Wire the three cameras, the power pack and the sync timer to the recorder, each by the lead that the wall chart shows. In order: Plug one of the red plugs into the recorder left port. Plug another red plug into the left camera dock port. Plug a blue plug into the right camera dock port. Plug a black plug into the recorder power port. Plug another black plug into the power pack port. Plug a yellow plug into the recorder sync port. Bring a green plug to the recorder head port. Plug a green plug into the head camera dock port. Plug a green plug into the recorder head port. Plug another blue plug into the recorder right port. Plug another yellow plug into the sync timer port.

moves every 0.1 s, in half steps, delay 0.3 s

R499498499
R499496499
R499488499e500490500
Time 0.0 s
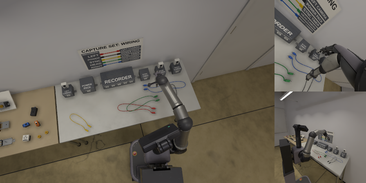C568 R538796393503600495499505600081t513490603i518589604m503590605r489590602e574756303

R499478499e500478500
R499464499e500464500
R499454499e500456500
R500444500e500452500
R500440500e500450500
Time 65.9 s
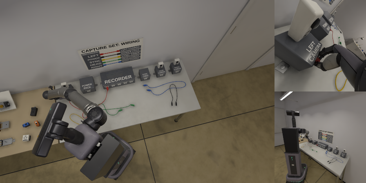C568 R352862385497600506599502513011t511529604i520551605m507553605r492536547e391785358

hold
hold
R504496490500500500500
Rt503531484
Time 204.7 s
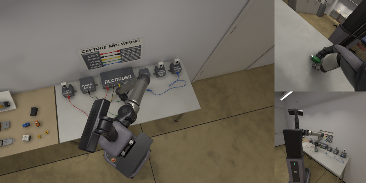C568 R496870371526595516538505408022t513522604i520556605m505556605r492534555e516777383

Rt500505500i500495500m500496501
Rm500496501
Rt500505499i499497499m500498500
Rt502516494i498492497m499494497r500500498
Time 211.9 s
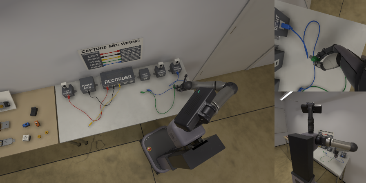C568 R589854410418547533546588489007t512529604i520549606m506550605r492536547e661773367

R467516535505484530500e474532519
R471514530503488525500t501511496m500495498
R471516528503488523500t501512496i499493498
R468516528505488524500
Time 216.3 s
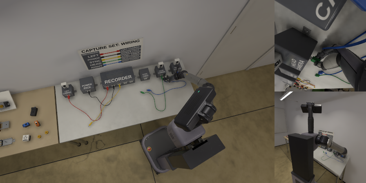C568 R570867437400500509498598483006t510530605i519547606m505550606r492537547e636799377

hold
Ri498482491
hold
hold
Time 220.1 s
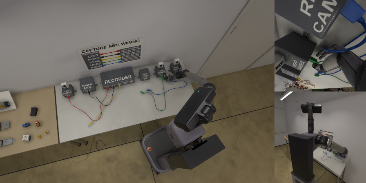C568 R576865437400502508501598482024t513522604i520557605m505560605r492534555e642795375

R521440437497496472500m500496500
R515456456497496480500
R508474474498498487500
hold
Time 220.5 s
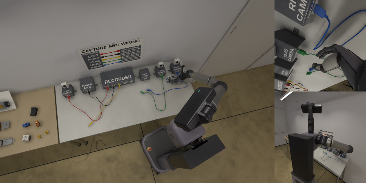C568 R582853425403522506520596481023t513522604i520557605m505559606r492534555e655780371

hold
hold
hold
B503503496
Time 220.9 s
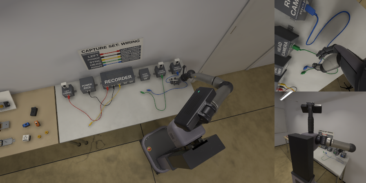C568 R584849421404529505527594480023t513522604i520557605m505557606r492534555e658777370

B511511486
B522522471
B532531457
B539537448
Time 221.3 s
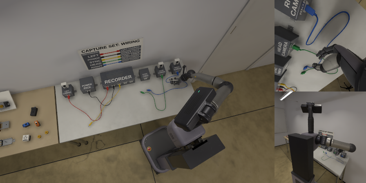C568 R584849421404529506527594480023t513522604i520557605m505557606r492534555e657777369

B541539446
B539538449
B533532457
B523522469
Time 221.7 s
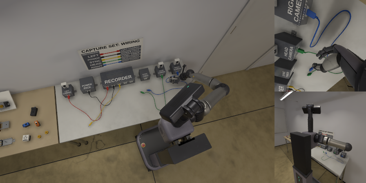C568 R582849426406529519524594476023t513522604i520557605m505557606r492534555e648777365

B511510484
hold
hold
hold
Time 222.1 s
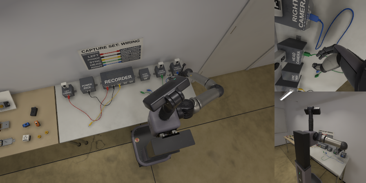C568 R581849431409529528522594474023t513522604i520557605m505557606r492534555e641777363

hold
hold
hold
hold
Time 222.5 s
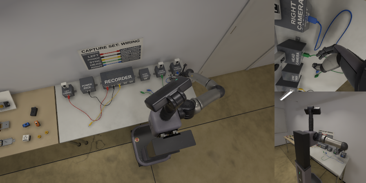C568 R583849430409529528522594474023t513522604i520557605m505557606r492534555e642777362

R484500482498488490500
R465500467498476479500
R444500455498460465500
R434500451499450455500
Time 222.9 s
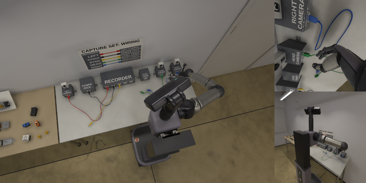C568 R582849429408530527523594474023t513522604i520557605m505557606r492534555e641777363

R430500455503444450500
R430500458506444448500
R431500465512444447500
R430500469516444449500
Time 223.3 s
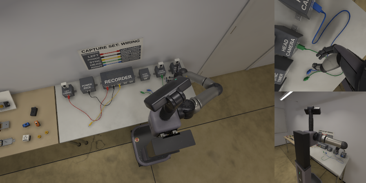C568 R570849421414552502551585484023t513522604i520557605m505557606r492534555e637777369

R427500475520444450500e424516568
R424500475524444451500
R423504473529444456500
R423506471532444458500
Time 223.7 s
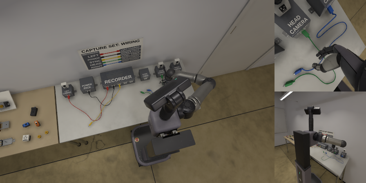C568 R557850415438576482575565513023t513522604i520557605m505557606r492534555e626779380

R423510471536442462500
R424514469540442467500
R422518469542442474500
R422522469542440479500e403524521
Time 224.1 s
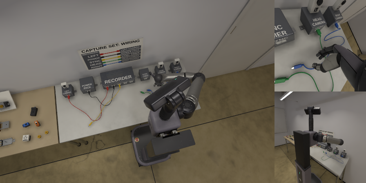C568 R543851409467593481578538550023t513522604i520557605m505557606r492534555e609781390

R420528468537440488500e417526512
R424534469528440497500e435526504
R437538473517452502500
R454538478507466504500
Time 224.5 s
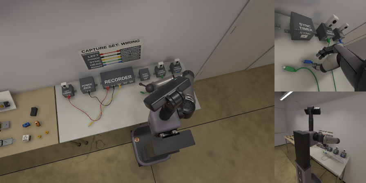C568 R528855403484599497557511582023t513522604i520557605m505557606r492534555e592785395

R474526486
hold
R497502497
hold
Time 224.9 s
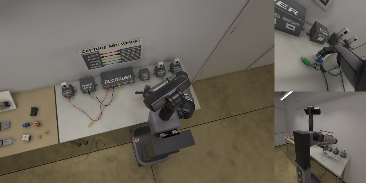C568 R519862398483599501535505593023t513522604i520557605m505557606r492534555e585788395

hold
R492510500505502513500
R484524502508504524500
R484534502508504524500
R489536500506504517500
R494530500
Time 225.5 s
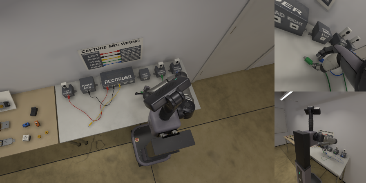C568 R518863397479598502535506593023t513522604i520557605m505557606r492534555e586790394

R499524499
hold
hold
R499500499
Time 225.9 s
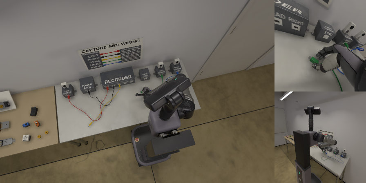C568 R517869398470595505537507593023t513522604i520557605m505557606r492534555e585794392

R499500499
hold
Rt500504500i500496500m500495500
Rt500505500i500495500m500494500
Ri500495500m500494499
Rt500504500i500494500m500495499
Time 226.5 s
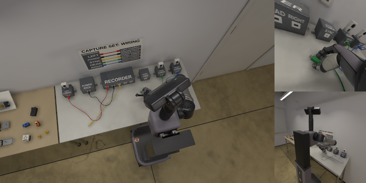C568 R517870398470595505537506593022t513522604i520557605m505557606r492534555e585794392

Rt500501500i500499500m500499500
Rt501510497i499495498m500495498
Rt502520492i498491496m500490495r500500498
Rt503525489i498488495m499488494
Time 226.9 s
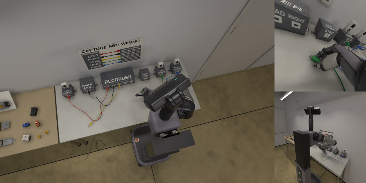C568 R517870398470595505537506593011t513527605i520550606m505550605r492534555e585794392

Rt502522490r500500498
R500492500r500500498
R500480500t502521491r500500498
R499452499t502519492i498490496r500500498
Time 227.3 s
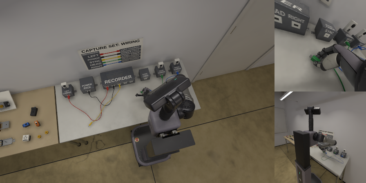C568 R517870398470595505537506593006t513530604i520549605m505549605r492534553e585794392

R497428497t502518493m500490496r500500498e517468511
R498422496t501517493i498491497m501491496r500500498
R500432497t501516494i498492497r500500498
R500458497t501515494m500492496r500501498
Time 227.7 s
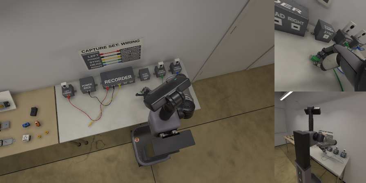C568 R517865398470595505537506593006t513530604i520549605m504549605r492534551e586791394

R500480500t501514495i498493497
Rt501513496i499493498m499493497r500501499
Rr500501499
Rt501514495
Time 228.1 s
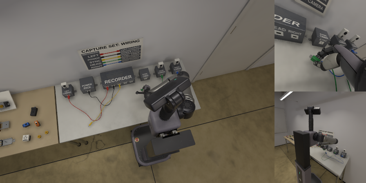C568 R517854397470595505537507593007t513530604i520549605m506549605r492535548e588787395

hold
Rt501512496i499495498
R491494497497506500500t501511496m499494497
R474482495493520499500
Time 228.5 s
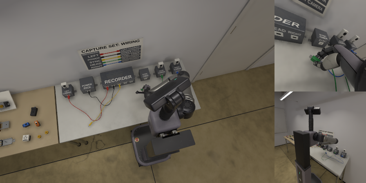C568 R517854398470595505537507593007t513529604i520549605m506549605r492536547e589787395

R457472492482532502500
R449472493465540508500t501513495m500493497
R448480497451544517500t501515495i498493498
R452490498445544525500t501516494m500492496
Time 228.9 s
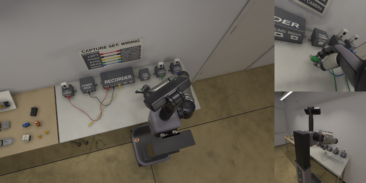C568 R515853398470595505543509590007t513529604i520549605m505549605r492536547e585787395

R453496500446542534500t501517494i498492497m499491496e511530488
R458504501449542539500t501516494i499492497
R459510502451542545500
R460514504457542548500t501515495i499493498m500492497
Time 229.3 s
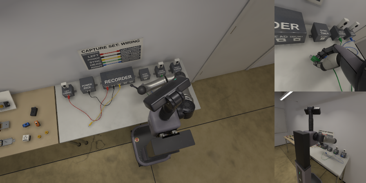C568 R506849398460591487562537569007t513529604i519549605m506549605r492536547e583790394

R462516502462542552500
R463520501466542556500t501513496i499494498m500493497
R463526501472542559500t501512496
R462528502476542560500t501510497i499495498m500494497e537562455
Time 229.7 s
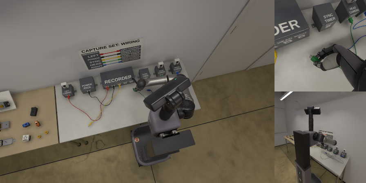C568 R500851400433570476561570537007t513529604i520549605m505549605r492536547e588797391

R461532507480540561500t501509497i499496498
R461536509484540563500m500495497
R462538514490534557500t500509497i500497499m499495498
R468536513497524547500t500511497i500496499m499495498
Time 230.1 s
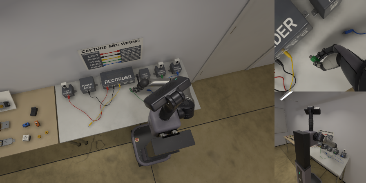C568 R494855401409539487538592509007t513529604i520549605m505549605r492536547e594807384

R475526512499514533500t501514495i499494498m499493497
R485516507502506518500
Rt501513496
hold
